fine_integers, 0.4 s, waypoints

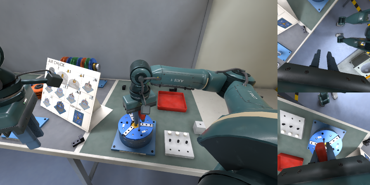R 381 -269 148, 4 -2 -100, 23 97 -1, 17. L 399 31 259, 0 0 -100, -96 27 0, 22. Base. Head -37 34. Camera 100 -53 522, 66 -50 -57, -60 -80 0
38055,-26873,14831,3585,30835,-187,1734,39922,3076,25938,-19010,24983,-28,2188,0,0,0,-6478,6020

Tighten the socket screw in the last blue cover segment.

38300,-26683,14726,16584,26211,-381,47,39960,3028,25935,-18953,24919,66,2188,-35,11,-7,-6404,6020
